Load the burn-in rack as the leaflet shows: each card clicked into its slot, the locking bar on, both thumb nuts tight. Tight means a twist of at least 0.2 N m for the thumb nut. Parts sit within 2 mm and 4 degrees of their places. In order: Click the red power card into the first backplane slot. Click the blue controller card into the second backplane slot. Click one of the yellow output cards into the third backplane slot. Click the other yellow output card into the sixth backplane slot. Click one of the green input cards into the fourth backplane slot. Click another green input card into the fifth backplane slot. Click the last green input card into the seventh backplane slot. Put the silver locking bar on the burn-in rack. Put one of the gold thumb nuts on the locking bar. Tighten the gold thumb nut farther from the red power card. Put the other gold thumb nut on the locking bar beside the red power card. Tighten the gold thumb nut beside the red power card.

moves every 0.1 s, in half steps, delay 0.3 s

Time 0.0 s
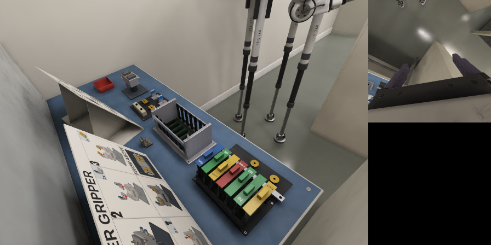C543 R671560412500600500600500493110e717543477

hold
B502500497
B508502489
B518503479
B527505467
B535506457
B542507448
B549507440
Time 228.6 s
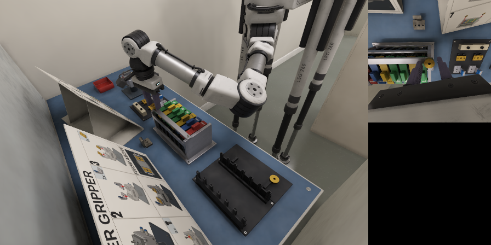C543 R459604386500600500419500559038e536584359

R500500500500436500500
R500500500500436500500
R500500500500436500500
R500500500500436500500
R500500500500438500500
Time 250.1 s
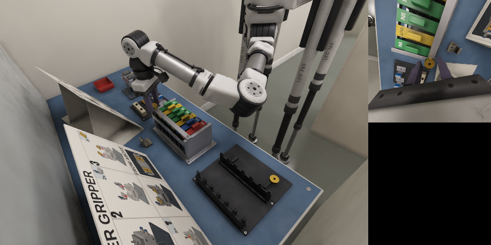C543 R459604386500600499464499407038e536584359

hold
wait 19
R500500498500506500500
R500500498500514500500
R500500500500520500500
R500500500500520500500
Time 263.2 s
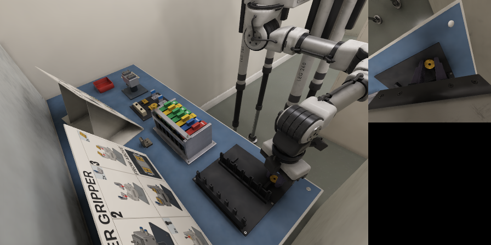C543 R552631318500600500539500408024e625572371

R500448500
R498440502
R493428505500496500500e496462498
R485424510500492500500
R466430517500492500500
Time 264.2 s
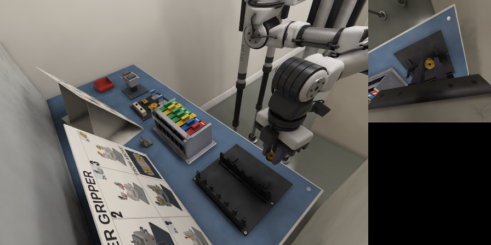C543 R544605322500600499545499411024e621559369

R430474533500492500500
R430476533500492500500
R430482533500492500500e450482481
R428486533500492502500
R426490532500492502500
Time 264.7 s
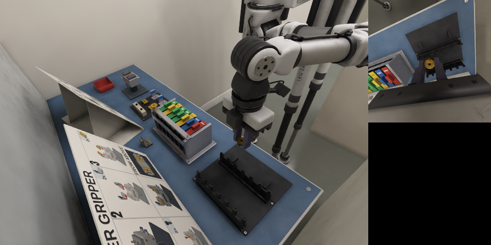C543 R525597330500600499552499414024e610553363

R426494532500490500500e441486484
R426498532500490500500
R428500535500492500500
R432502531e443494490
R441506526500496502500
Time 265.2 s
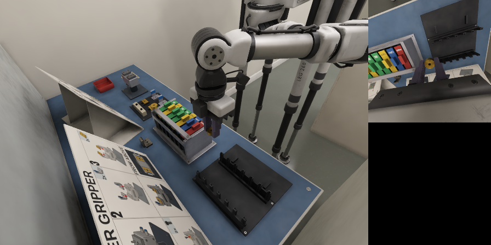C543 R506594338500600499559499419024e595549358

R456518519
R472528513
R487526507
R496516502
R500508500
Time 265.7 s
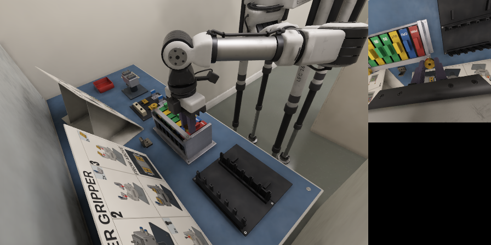C543 R491597345500600499562500421024e581548355

hold
hold
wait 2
R500500498502500498500
hold
R500502498
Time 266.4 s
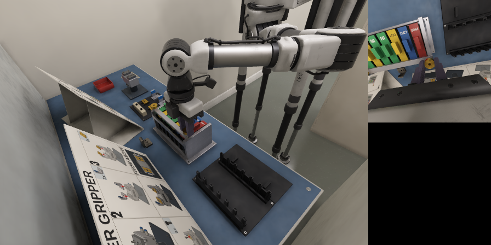C543 R490600345499600499562500421024e580551354

R500504500
R500504500
R500504500
R500504500
R500506502
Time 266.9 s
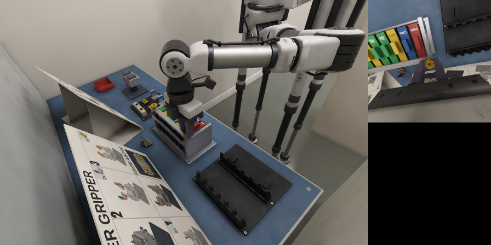C543 R490601345500600500562500421024e580551354

R500506502
R500504500
R502504500e502494500
R502504500
R500504500
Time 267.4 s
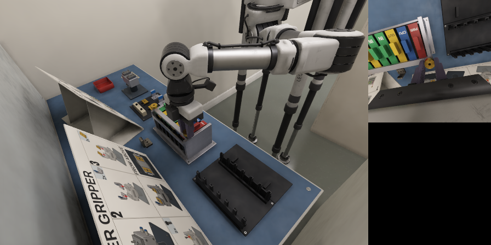C543 R490602345500600500562500421024e580552354

hold
hold
hold
hold
R500500500
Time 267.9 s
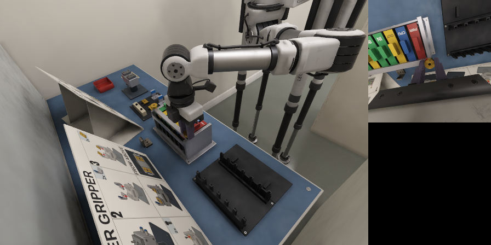C543 R490603345500600500562500421024e580551354

R500502500
R500504500
hold
hold
hold
hold
R500500500500500500504
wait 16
R498500500500508500500
R498500500500520500500
R498500500500528502500
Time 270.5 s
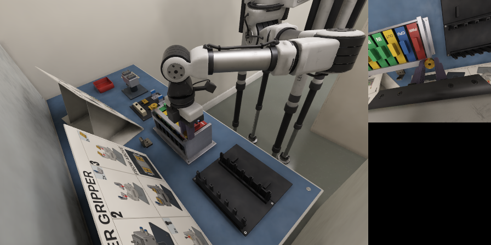C543 R490603345500600500562500421024e580551354

R500500500500532502500
R500500500500532500500
R500500500500532500500
R500500502500532500500
R500500502500532500500
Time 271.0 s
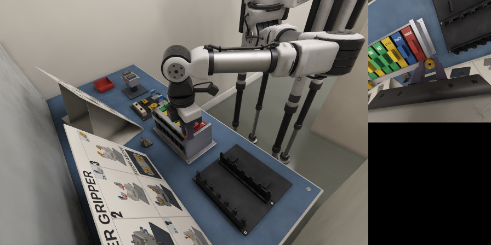C543 R490603345500600500544500410024e580553354

R500500502500532500500
R500500500500532500500
R500500500500532500500
R500500500500532500500
R498500500500532500500
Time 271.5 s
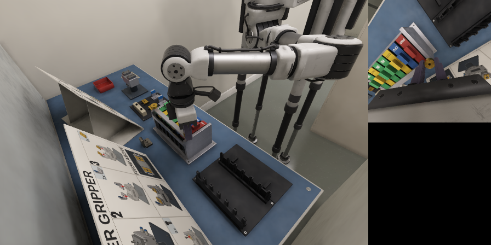C543 R490603345500600500517500401024e580555353

R498500500500532500500
R500500500500532500500
R500500500500532500500
R500500500500532500500
R500500500500532500500
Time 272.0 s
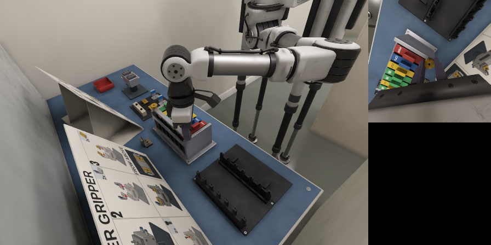C543 R490603345500600500488500401024e579557353

R500500500500524500500
R500500500500512500500
hold
hold
R500500500500506500500
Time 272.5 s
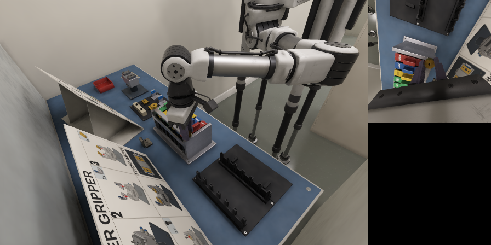C543 R490603345500600500463500407024e579559353

R500500500500534500500
R500500500500564500500
R500500500500580500500
R500500500500582500500
R500500500502584500500
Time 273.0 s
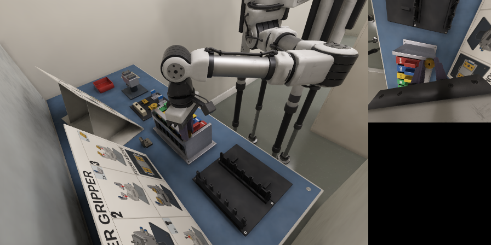C543 R491603345500600500448500415024e579559353

R500500500502584500500
R500500500500584500500
R500500500500582500500
R500500500500582500500
R500500500500584500500
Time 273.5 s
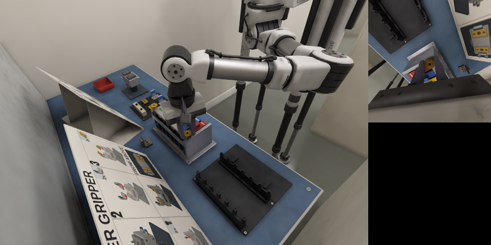C543 R491603345500600500404500473024e578563352

R500500500500584500500
R500500500500584500500
R500500500500584500500
R500500500500584500500
R500500500500578500500
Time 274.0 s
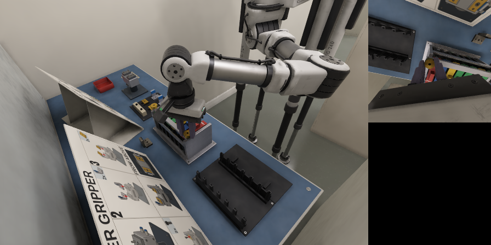C543 R490603345500600500411500546024e578567352

R500500500502550500500
hold
R500500500500502500500
hold
R500500500500500500515
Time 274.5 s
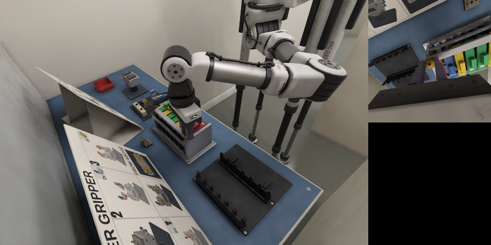C543 R490603345500600500453500588024e577569352

R500500500500500500514
hold
hold
hold
hold
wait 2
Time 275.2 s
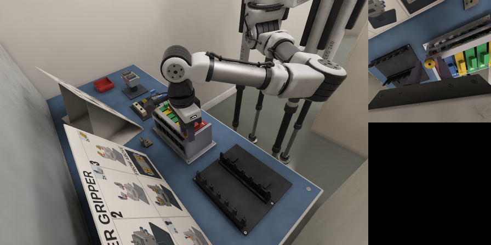C543 R490603345500600500453500588039e577569352

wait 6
R500500500500486500500
R500500500500462500500
R500500500500444500500
R500500500500436500500
R500500500500436500500
R500500500500436500500
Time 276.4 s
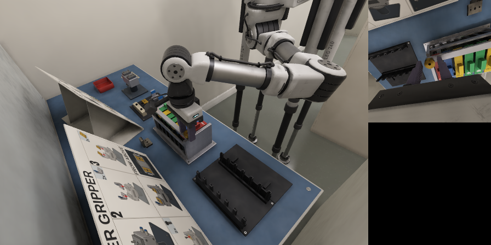C543 R490603345500600500439500579038e577569352

R500500500500436500500
R500500500500436500500
R500500500500436500500
R500500500500436500500
R500500500500436500500
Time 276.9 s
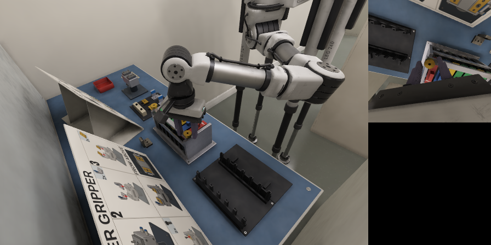C543 R490604345500600501405500532038e577571352

R500500500500436500500
R500500500500436500500
R500500500500436500500
R500500500500436498500
R500500502500436498500
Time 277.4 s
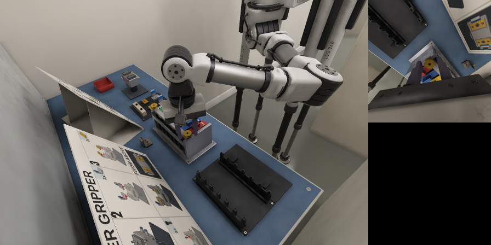C543 R490603345500600501403500474038e576572352

R500500502500436500500
R500500500500438500500
R500500498500438500500
R500500500500436500500
R500500502500436500500
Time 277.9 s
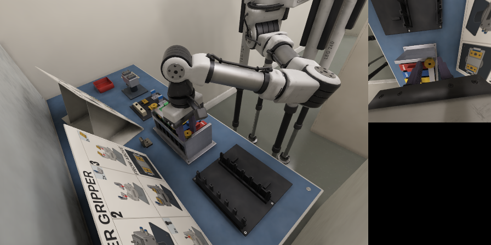C543 R490603345500600500433500425038e576574352

R500500500500436500500
R498500500500436500500
R498500500500436500500
R500500500500436500500
R502500498500436500500
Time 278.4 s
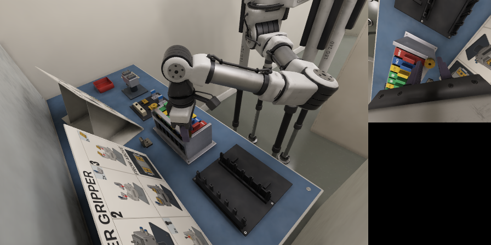C543 R490603345500600500485500401038e575576352

R502500498500436500500
R500500500500450498500
R500500502500476498500
R500500500500494500500
R500500500
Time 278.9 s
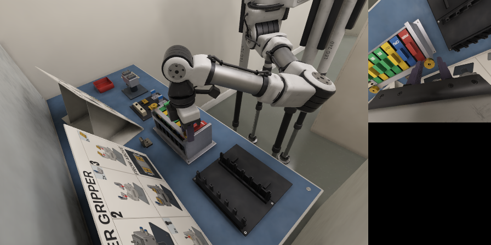C543 R490603345499600500541500409038e575578352

hold
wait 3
R500500500500500500495
hold
R500500500500500500495
R500500500500500500495
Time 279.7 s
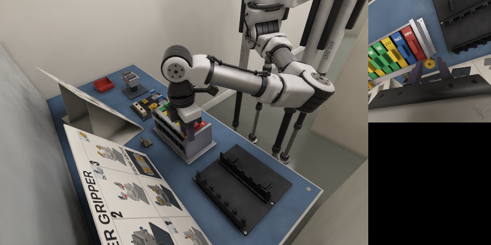C543 R490603345500600500547500412038e574578352

hold
R500500500500500500495
hold
R500500500500500500495
hold
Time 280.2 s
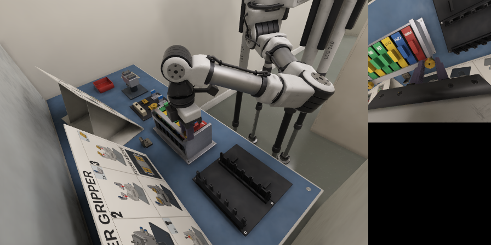C543 R490603345500600500547500412024e574578352

R500500500500500500495
R500500500500500500504
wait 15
R500500500500518500500
R500500500500550500500
R500500500500574500500
R500500500500582500500
R500500500500582500500
R500500500500582500500
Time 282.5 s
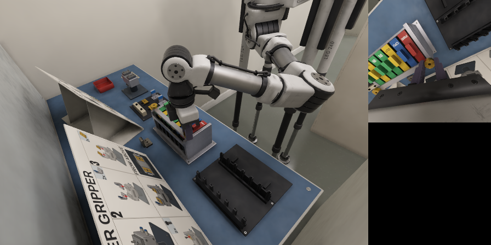C543 R490603345500600500525500403024e574578352

R500500500500582500500
R500500500500582500500
R500500500500582500500
R500500500500582500500
R500500500500582500500
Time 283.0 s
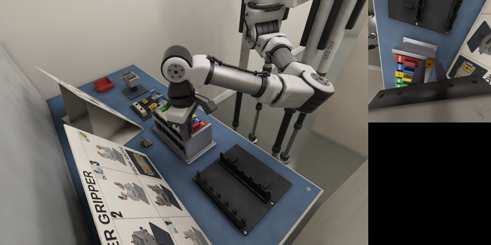C543 R490603345500600500453500412024e574578352

R500500500500584500500
R500500500500584500500
R500500500500582500500
R500500500500582500500
R500500500500582500500
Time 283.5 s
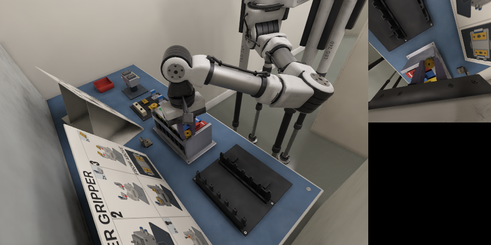C543 R490604345500600500405500468024e574578352

R500500500500582500500
R500500500500582500500
R500500500502582500500
R500500500502584500500
R500500500500584500500
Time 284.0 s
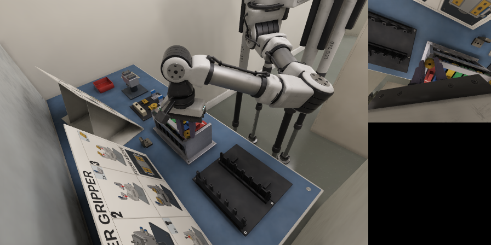C543 R490604345500600500408500540024e574579352

R500500500500564500500
R500500500500532500500
hold
hold
R500500500500500500515
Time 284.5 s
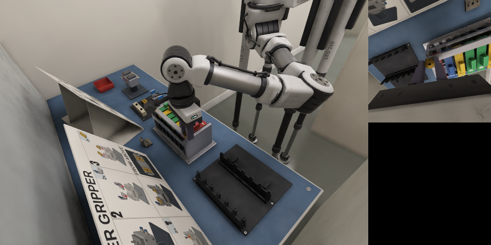C543 R490604345500600500450500586024e574579352

R500500500500500500514
hold
hold
hold
hold
hold
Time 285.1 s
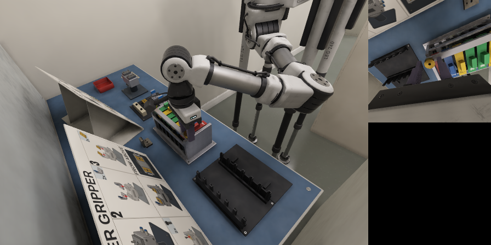C543 R490604345500600500453500588038e574579352

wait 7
R500500500500486500500
R500500500500462500500
R500500500500444500500
R500500500500436500500
R500500500500436500500
R500500500500436500500
R500500500500436500500
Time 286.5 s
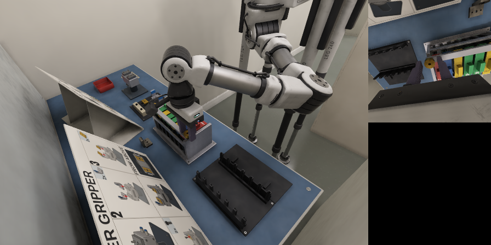C543 R491604345500600500434500575038e573579353

R498500500500436500500
R498500500500436500500
R500500500500436500500
R500500502500436500500
R500500502500436498500
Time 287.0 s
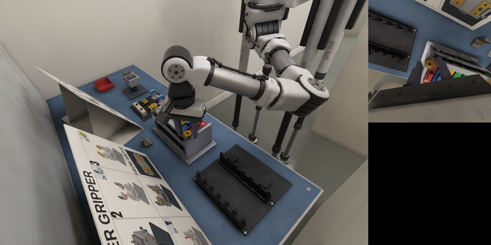C543 R490604345500600501404500526038e572582353

R500500500500436498500
R500500498500436500500
R500500500500436500500
R502500500500438500500
R502500500500438500500
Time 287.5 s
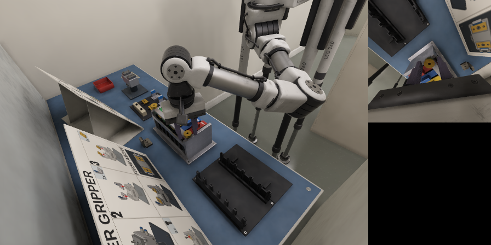C543 R490604345500600501405501469038e571583353

R500500500500436500500
R500500500500436500500
R500500500500436500500
R500500498500436498500
R500500500500436498500
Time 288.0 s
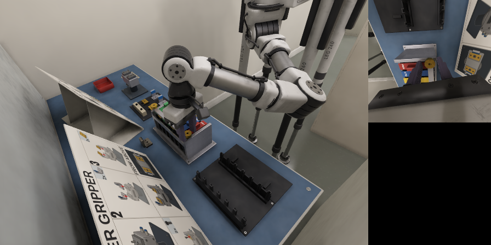C543 R491604345499600501438500422038e572584353

R500500500500436500500
R500500500500436500500
R500500500500436500500
R500500502500436500500
R500500500500436500500
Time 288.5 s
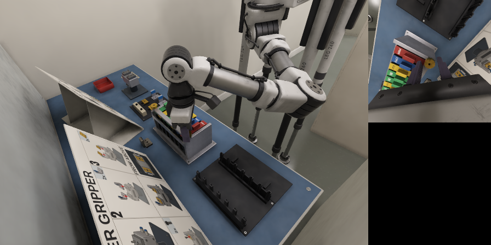C543 R490604345500600500491500400038e572584353

R500500500500450500500
R500500500500476500500
R500500500500494500500
R500500500
hold
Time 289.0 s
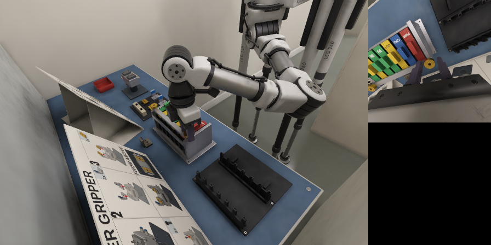C543 R490603345500600500544500410038e572584353

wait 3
R500500500500500500495
hold
R500500500500500500495
hold
R500500500500500500495
hold
R500500500500500500495
hold
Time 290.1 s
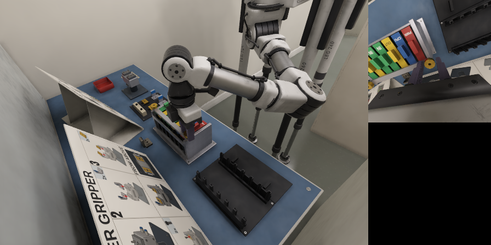C543 R490604345500600500547500412033e572584353

R500500500500500500495
hold
R500500500500500500495
hold
R500500500500500500495
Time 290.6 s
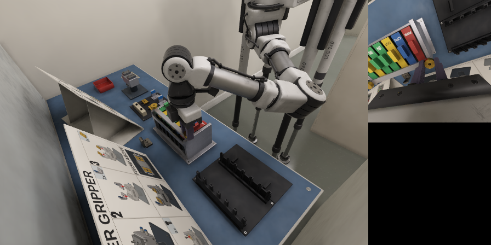C543 R490603345500600500547500412024e572584353

R500500500500500500504
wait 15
R500500500500518500500
R500500500500550500500
R500500500500574500500
R500500500500582500500
R500500500500582500500
R500500500500582500500
R500500500500582500500
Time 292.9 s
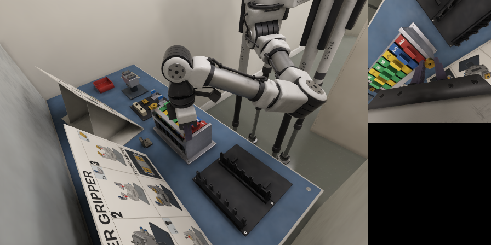C543 R490604345500600500511500401024e572583353

R500500500500582500500
R500500500500582500500
R500500500500584500500
R500500500500584500500
R500500500500582500500
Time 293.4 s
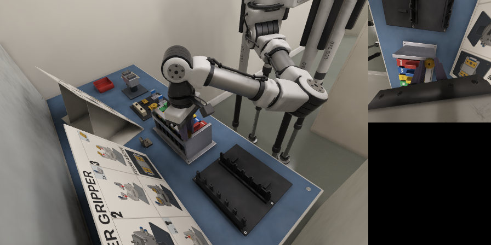C543 R491604345500600500440500420024e572583353

R500500500500582500500
R500500502500582500500
R500500502500582500500
R500500502500582500500
R500500500500584500500
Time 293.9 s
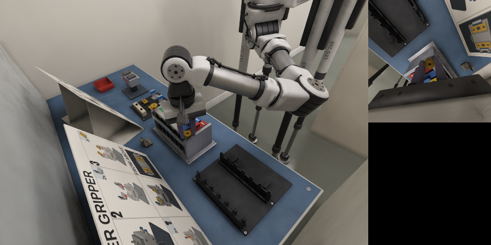C543 R491604345500600500402500482024e572582353

R500500500502584500500
R500500500500582500500
R500500500500582500500
R500500500500582500500
R500500500500564500500
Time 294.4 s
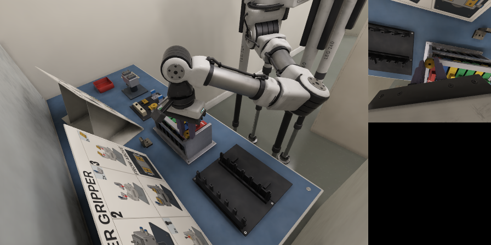C543 R490604345500600500416500554024e573581353

R500500500500534500500
hold
hold
R500500500500500500514
hold
